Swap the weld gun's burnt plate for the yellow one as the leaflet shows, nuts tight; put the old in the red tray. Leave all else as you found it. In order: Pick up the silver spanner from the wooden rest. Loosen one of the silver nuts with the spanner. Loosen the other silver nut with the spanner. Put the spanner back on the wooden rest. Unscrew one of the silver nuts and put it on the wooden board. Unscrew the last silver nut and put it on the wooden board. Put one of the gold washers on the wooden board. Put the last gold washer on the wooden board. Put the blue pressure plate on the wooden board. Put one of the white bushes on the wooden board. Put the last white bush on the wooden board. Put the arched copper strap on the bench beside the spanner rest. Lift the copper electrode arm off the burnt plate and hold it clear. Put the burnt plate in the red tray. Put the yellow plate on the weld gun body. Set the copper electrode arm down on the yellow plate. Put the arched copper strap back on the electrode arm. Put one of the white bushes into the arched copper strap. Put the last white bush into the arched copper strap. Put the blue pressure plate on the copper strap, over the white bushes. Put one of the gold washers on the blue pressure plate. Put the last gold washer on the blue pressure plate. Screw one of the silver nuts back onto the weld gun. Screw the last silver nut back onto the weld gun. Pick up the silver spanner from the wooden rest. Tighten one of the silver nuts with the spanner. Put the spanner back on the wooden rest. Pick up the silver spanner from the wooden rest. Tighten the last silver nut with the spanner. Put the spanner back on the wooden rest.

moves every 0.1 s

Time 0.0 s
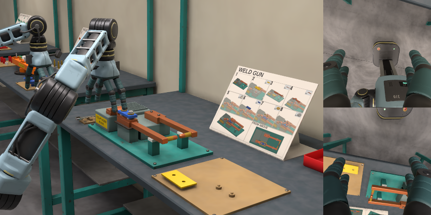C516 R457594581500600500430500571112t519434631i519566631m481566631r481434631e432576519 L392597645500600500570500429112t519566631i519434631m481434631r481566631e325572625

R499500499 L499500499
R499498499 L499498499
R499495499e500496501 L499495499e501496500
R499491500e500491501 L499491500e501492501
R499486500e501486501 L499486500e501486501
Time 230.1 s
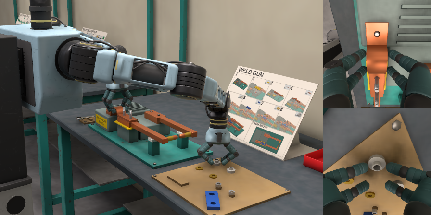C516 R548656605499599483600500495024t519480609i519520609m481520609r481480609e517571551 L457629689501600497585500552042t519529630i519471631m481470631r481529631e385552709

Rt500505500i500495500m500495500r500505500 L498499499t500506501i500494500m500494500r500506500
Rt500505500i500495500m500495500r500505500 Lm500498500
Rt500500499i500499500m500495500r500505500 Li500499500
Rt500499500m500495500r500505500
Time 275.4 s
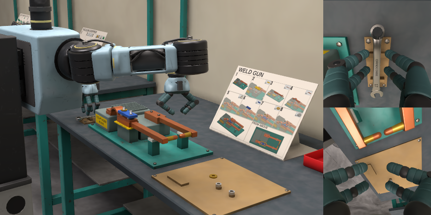C516 R516615612503599484599500517028t519478609i519522609m481522609r481478609e518553546 L421646737500600500447500585027t519522631i519478631m481478631r481522631e358558707

R551501435499513500500
R551502434499512500500
R550505435499512500500
R546518440499511500500
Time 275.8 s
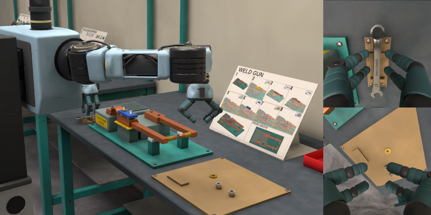C516 R532616591500599484600500503028t519478609i519522609m481522609r481478609e514554527 L421646737500600500447500585027t519522631i519478631m481478631r481522631e358558707

R540534448499510500500
R528554463499507500500
R516567478499504499500e500515500
R507569490e503515508
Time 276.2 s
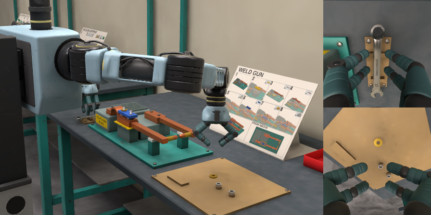C516 R541633579498599483600501495028t519478609i519522609m481522609r481478609e512559520 L421646737500600500447500585027t519522631i519478631m481478631r481522631e358558707

R502564496e505514514
R499551498
R499538498
R498523498
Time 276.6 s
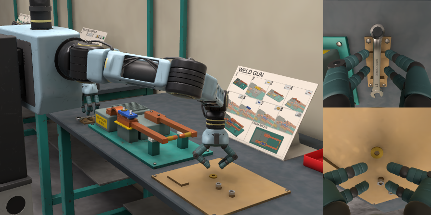C516 R542649579499598482600500495028t519478609i519522609m481522609r481478609e513563524 L421646737500600500447500585027t519522631i519478631m481478631r481522631e358558707

hold
hold
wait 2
R500500499
hold
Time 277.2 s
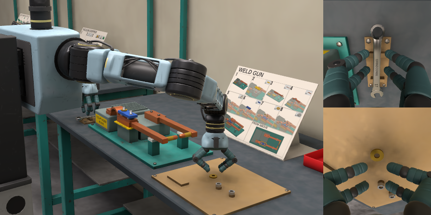C516 R542651579499599483600500495028t519478609i519522609m481522609r481478609e513564525 L421646737500600500447500585027t519522631i519478631m481478631r481522631e358558707

R500504500
R499511500
R499516500
R499517500
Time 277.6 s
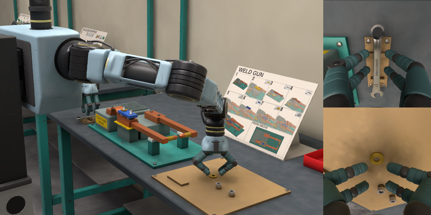C516 R542655579499598483600500495028t519478609i519522609m481522609r481478609e514565526 L421646737500600500447500585027t519522631i519478631m481478631r481522631e358558707

R500513500t500505500i500495500m500495500r500505500
hold
R499503499t500505500i500495500r500505500
Rt500505500i500495500m500495500r500505500
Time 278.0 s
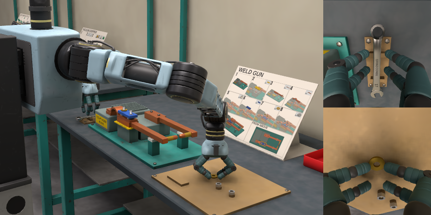C516 R542657579499599483600500495018t519483609i519517609m481517609r481483609e514566527 L421646737500600500447500585027t519522631i519478631m481478631r481522631e358558707

Rt500505500i500495500m500495500r500505500
Rt500500499i500495500m500495500r500505500
Ri500500499m500495500r500505500
R500501499t500499499i500500499m500495500r500505500
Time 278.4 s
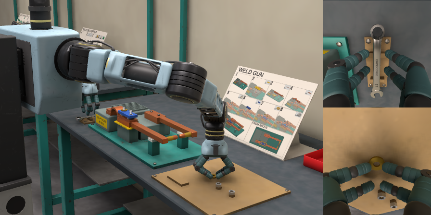C516 R542657579499599483600500495015t519484609i519515609m481511609r481488609e514566527 L421646737500600500447500585027t519522631i519478631m481478631r481522631e358558707

Rm500495500r500505500
Rm500495500r500505500
Rm500495500r500505500
Rt500501500i500499499m500499499r500501499
Rt500503499i500495498m500497497r500503497
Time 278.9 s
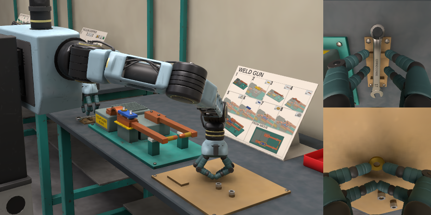C516 R542657579499599483600500495015t519484609i519515609m481506608r481493608e514566527 L421646737500600500447500585027t519522631i519478631m481478631r481522631e358558707

hold
R500497499500501500500
R500493499t500503498i500495497m500497498r500503498
R500483499
R499470499t500504498
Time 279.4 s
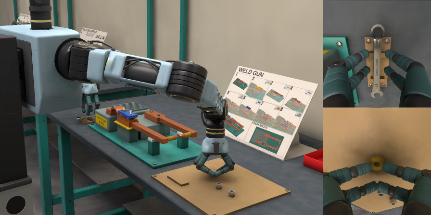C516 R542654579499599483600500495015t519484609i519515609m481506608r481494608e514566526 L421646737500600500447500585027t519522631i519478631m481478631r481522631e358558707

R499454499
R499439500i500494497m500496498r500504498
R496429503500499500500t500504497i500493495m500496497r500505497
R491425510500497501500t500505497i500492495m500495496r500505496
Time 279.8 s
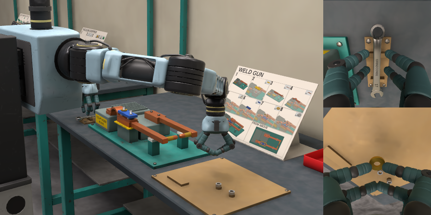C516 R541634580500599484600499495015t519485609i519515609m481506608r481494608e512560521 L421646737500600500447500585027t519522631i519478631m481478631r481522631e358558707

R480433522499495501500i500491494m500494496r500506496
R468449537499491501500e508483522
R458467549499489500500
R452483557499487500500
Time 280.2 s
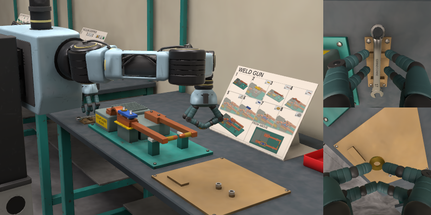C516 R531618592501599483600499505015t519485609i519515609m481506607r481494608e514555525 L421646737500600500447500585027t519522631i519478631m481478631r481522631e358558707

R448492560499486501500
R447497561500486501500
R447499561500486501500
R447500561501486500500e501497567
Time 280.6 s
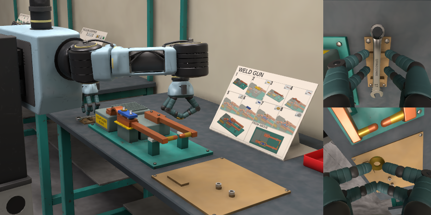C516 R515617612504598482598500521015t519485609i519515609m481506608r481494608e518554543 L421646737500600500447500585027t519522631i519478631m481478631r481522631e358558707

R446500562501485500500
R446500562501485501500
R446499562501486501500
R447500561501486501500
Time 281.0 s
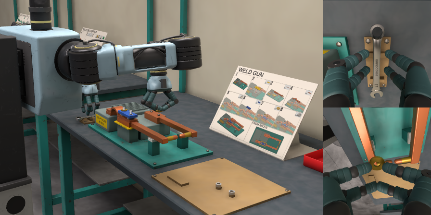C516 R498617633506598483593500537015t519485609i519515609m481506608r481494608e515553566 L421646737500600500447500585027t519522631i519478631m481478631r481522631e358558707

R447500560501486500500
R448500559502486500500
R453502553502488500500
R461507543502491501500
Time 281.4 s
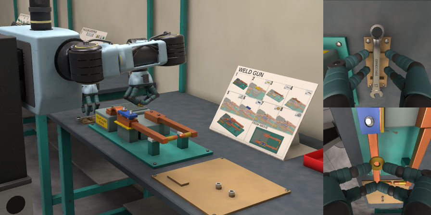C516 R482617653509598484587500550015t519485609i519515609m481506608r481494608e505555588 L421646737500600500447500585027t519522631i519478631m481478631r481522631e358558707

R471511532
R479513524501497500500
R486512516
hold
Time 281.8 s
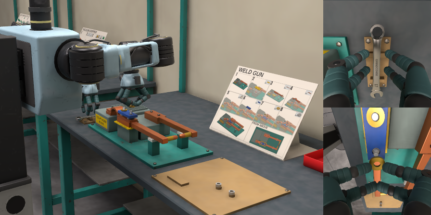C516 R475622661509598484585501553015t519485609i519515609m481506608r481494608e497557598 L421646737500600500447500585027t519522631i519478631m481478631r481522631e358558707

hold
hold
R499500499
R499500499501500500500
hold
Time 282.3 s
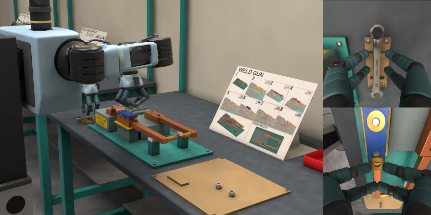C516 R474622662509598485585500553015t519485609i519515609m481506608r481494608e496558598 L421646737500600500447500585027t519522631i519478631m481478631r481522631e358558707

R499503498
R499507498
R499509498
R499508498
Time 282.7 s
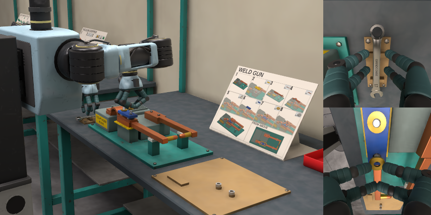C516 R474624662509598485585500553015t519485609i519515609m481506608r481494608e496559599 L421646737500600500447500585027t519522631i519478631m481478631r481522631e358558707

R500507498
R500506498
hold
hold
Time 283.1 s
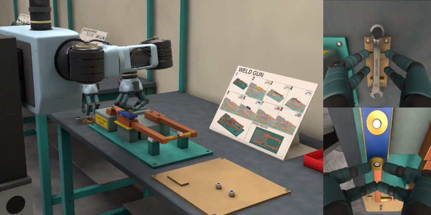C516 R474626662509598485585500553015t519485609i519515609m481506608r481494608e496560599 L421646737500600500447500585027t519522631i519478631m481478631r481522631e358558707

hold
hold
R500503499
R500506499t500504498i500493495m500496497r500504497
Rt500501499i500497498m500499499r500501499
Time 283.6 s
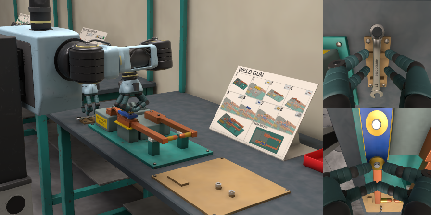C516 R474628662509598485585500553015t519485609i519515609m481506608r481494608e496560599 L421646737500600500447500585027t519522631i519478631m481478631r481522631e358558707

R500503498t500499500i500501500m500501500r500499500
Rt500497500i500504500m500503500r500497500
Rt500494500i500506500m500505500r500495500
Rt500494500i500507500m500514500r500486500
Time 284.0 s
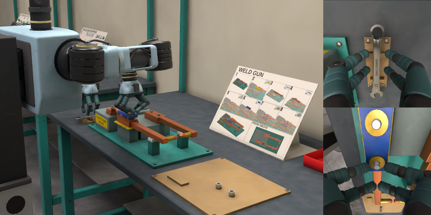C516 R474628662509598486585500553023t519480609i519519609m481509608r481490608e496561599 L421646737500600500447500585027t519522631i519478631m481478631r481522631e358558707

Ri500504500m500513501r500487501
hold
Rm500505501
hold
R499498499r500499500
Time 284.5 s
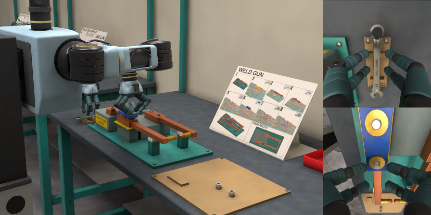C516 R474628662509598485585500553028t519478609i519522609m481521609r481479609e496561599 L421646737500600500447500585027t519522631i519478631m481478631r481522631e358558707

R499491499
R499482498
R500474498
R500471498
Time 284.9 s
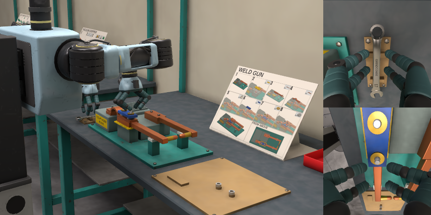C516 R474624662509599486585500553028t519478609i519522609m481521609r481478609e496558598 L421646737500600500447500585027t519522631i519478631m481478631r481522631e358558707

R500478498
R500487498
hold
hold
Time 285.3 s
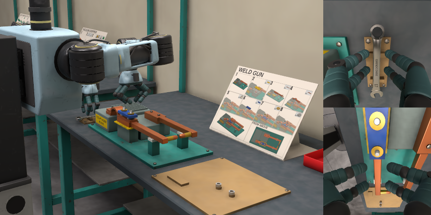C516 R474618661509599486585500553028t519478609i519522609m481522609r481478609e497556598 L421646737500600500447500585027t519522631i519478631m481478631r481522631e358558707

hold
Rm500501500
Rt500495507i500505507m500506507r500495507
Rt500483518i500519518m500519518r500481518
Rt500468521i500534521m500534521r500466521
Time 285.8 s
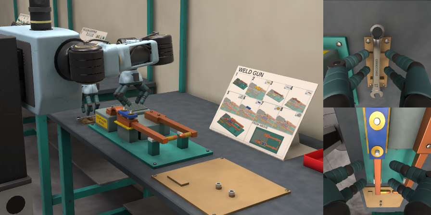C516 R474618661509598485585500553049t519467622i519532621m481532620r481468620e497556598 L421646737500600500447500585027t519522631i519478631m481478631r481522631e358558707

Rt500465515i500534516m500534516r500465516
Ri500528506m500528506r500471506
Rm500516501r500484501
Rt500495499
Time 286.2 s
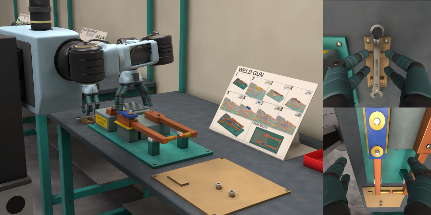C516 R474618661509598485585500553111t519437632i519564631m481564631r481435631e497556598 L421646737500600500447500585027t519522631i519478631m481478631r481522631e358558707

Rt500497499
R501498497t500504499i500493500m500494500r500507500
R505493491t500512500i500487500m500488500r500512500
R511488482500502500500t500512500i500488500m500488500r500512500
R520486468500509501500t500512500i500488500m500489500r500511500
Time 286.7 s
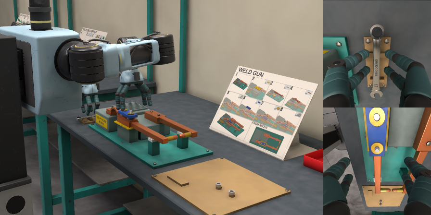C516 R475617659509598486585500553094t519445631i519555631m481556631r481444631e499555596 L421646737500600499447500585027t519522631i519478631m481478631r481522631e358558707

R528488456500516501500t500511500i500488500m500489500r500511500
R534493448500522501500t500512500i500488500m500489500r500511500
R536497445499526500500t500511500i500488500m500489500r500511500
R536499444499528500500t500511500i500488500m500489500r500511500
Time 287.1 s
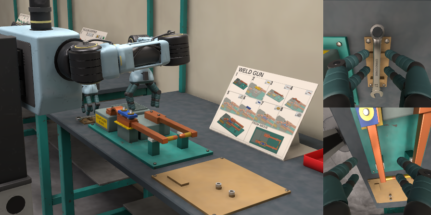C516 R485614645506599485594500534067t519459631i519542631m481544631r481456631e509553581 L421646737500600500447500585027t519522631i519478631m481478631r481522631e358558707

R536499444499529500500t500512500i500488500m500489500r500511500e523498445
R536500444499530500500t500512500i500488500m500489500r500512500e519497442
R536500444499530501500t500512500i500488500m500489500r500512500
R536501444499529501500t500506500i500488500m500488500r500512500
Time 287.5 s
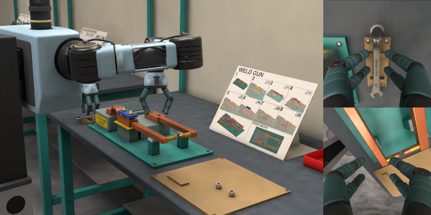C516 R497614627500599484600500501040t519473631i519529631m481532632r481469631e516553561 L421646737500600499447500585027t519522631i519478631m481478631r481522631e358558707

R536500444499529501500t500506500i500495500m500488500r500511500
R536500443499529500500i500495500m500494500r500506500
R536500443498530500500t500502499i500497499m500497499r500503499
R536501443498530500500t500506499i500490498m500493498r500507498
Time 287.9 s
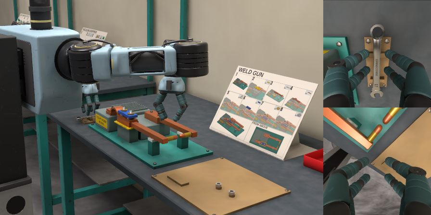C516 R509614609494599485595501469027t519479631i519522631m481523632r481478631e517554540 L421646737500600500447500585027t519522631i519478631m481478631r481522631e358558707

R536501444499529500500t500501500i500499500m500498500r500501500
R536501444499529500500m500499500
R536500444499529500500
R536500443499529500500
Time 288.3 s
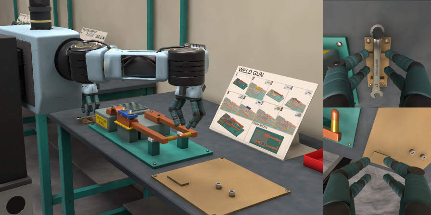C516 R521614591489599487579501439024t519480631i519520631m481520631r481480631e513555522 L421646737500600500447500585027t519522631i519478631m481478631r481522631e358558707

R536501443499529500500
R535502444499529500500
R534506445499529500500
R531518451499525500500
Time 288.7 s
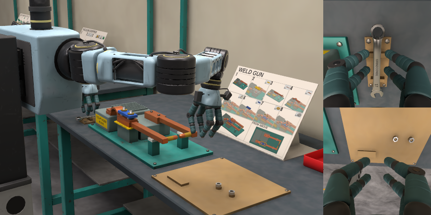C516 R532614573485598492555501417024t519480631i519520631m481520631r481479631e505557509 L421646737500600500447500585027t519522631i519478631m481478631r481522631e358558707

R526533459499521500500
R517547473499514500500
R509556485499508499500
R503557493
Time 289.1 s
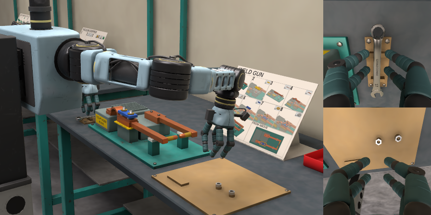C516 R539628562483598494538501407024t519480631i519520631m481520631r481479631e503559506 L421646737500600500447500585027t519522631i519478631m481478631r481522631e358558707

R500553498e507505508
R498543499
R498532499
R499519499
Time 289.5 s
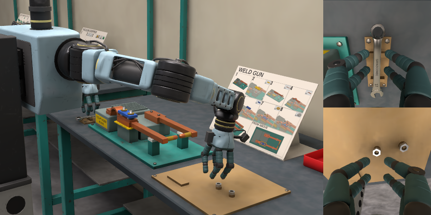C516 R539643561483598493537500407024t519480631i519520631m481520631r481479631e505561508 L421646737500600500447500585027t519522631i519478631m481478631r481522631e358558707

R499509500
R499503500
hold
hold
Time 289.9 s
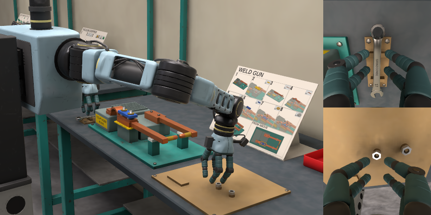C516 R539646561484598494537500407024t519480631i519520631m481520631r481479631e505561509 L421646737500600500447500585027t519522631i519478631m481478631r481522631e358558707

hold
hold
hold
R499500501
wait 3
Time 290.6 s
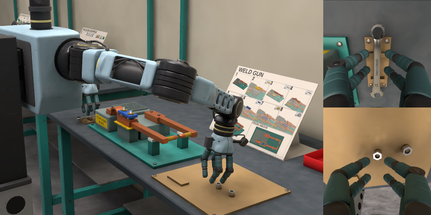C516 R539646562484598494537500407024t519480631i519520631m481520631r481479631e505562509 L421646737500600500447500585027t519522631i519478631m481478631r481522631e358558707

hold
R499506498500497500500
R499512498500494500500
R499515498500494500500
R499514498500495500500t500505500i500495500m500495500r500505500
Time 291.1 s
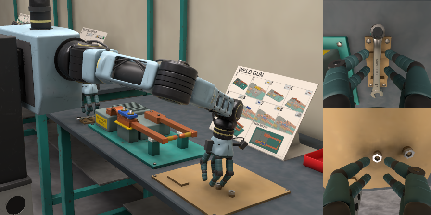C516 R539649561484598493542500409024t519480631i519520631m481520631r481479631e506562510 L421646737500600500447500585027t519522631i519478631m481478631r481522631e358558707

R499509499
Rt500505500i500495500m500495500r500506500
Rt500505500i500495500m500495500r500506500
Rt500505500i500495500m500495500r500506500
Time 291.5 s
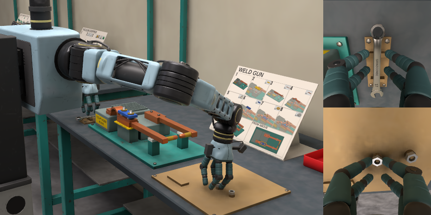C516 R539651561484598492544500410015t519485631i519516631m481515631r481485631e506563511 L421646737500600500447500585027t519522631i519478631m481478631r481522631e358558707

Rt500500499i500500499m500495500r500506500
Rt500499499i500500499m500495500r500506500
Rm500495500r500506500
Rm500495500r500506500
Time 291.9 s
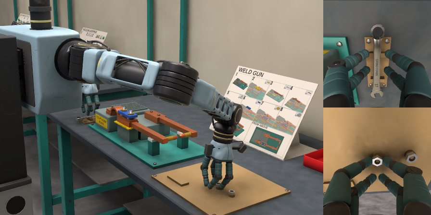C516 R539651561484598492544500410016t519484631i519516631m481509631r481492631e506563511 L421646737500600500447500585027t519522631i519478631m481478631r481522631e358558707

Rm500495500
Rt500502499i500496499m500497498r500503498
Rt500505498i500491497m500493496r500508495
Rt500508497i500487495m500488494r500512493
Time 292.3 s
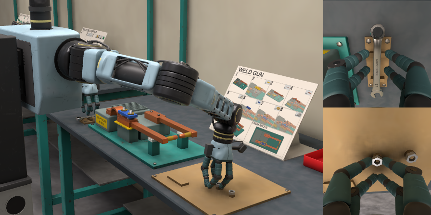C516 R539651561484598492544500410014t519485630i519515631m481507631r481494631e506563511 L421646737500600500447500585027t519522631i519478631m481478631r481522631e358558707

hold
hold
R499497499
R499495499
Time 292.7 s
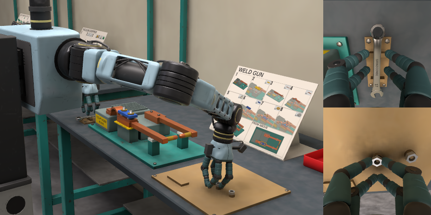C516 R539651561484598492544500410012t519486630i519514630m481507630r481495630e506563511 L421646737500600500447500585027t519522631i519478631m481478631r481522631e358558707

R499491499
R499485499
R499469499
R499452501500499500500
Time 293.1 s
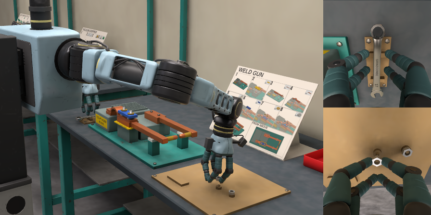C516 R539644561484598492544500410012t519486630i519514630m481507630r481495630e505562509 L421646737500600500447500585027t519522631i519478631m481478631r481522631e358558707

R496436506500496500500
R491429513500491500500
R481432527500481501500
R472442542500472501500
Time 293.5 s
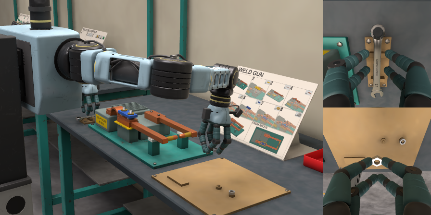C516 R536622567486599491555501417012t519486630i519514630m481507630r481495630e503558506 L421645737500600500447500585027t519522631i519478631m481478631r481522631e358558707

R464459556499463501500e521488534
R459475565499457500500e527488547
R455488569500454500500e528490557
R454495570500453500500e525490562
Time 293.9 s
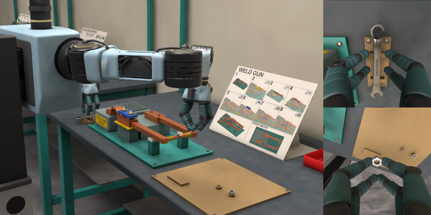C516 R523614588492599485587499451012t519486630i519514630m481507630r481495630e511555519 L421646737500600500447500585027t519522631i519478631m481478631r481522631e358558707

R453498571500453501500e522494569
R453499571500453501500e516494575 Le501502499
R452499571501452501500
R453500571501452501500
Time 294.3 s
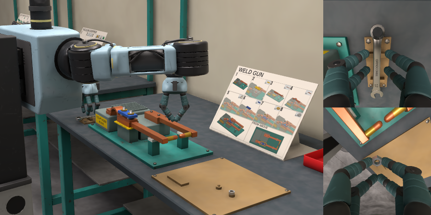C516 R509614612501598482600500503012t519486630i519514630m481507630r481495630e518553542 L421646737500600500447500585027t519522631i519478631m481478631r481522631e358558707

R453499571501452501500
R453499571501453501500
R452500571502453500500
R452500570502452500500
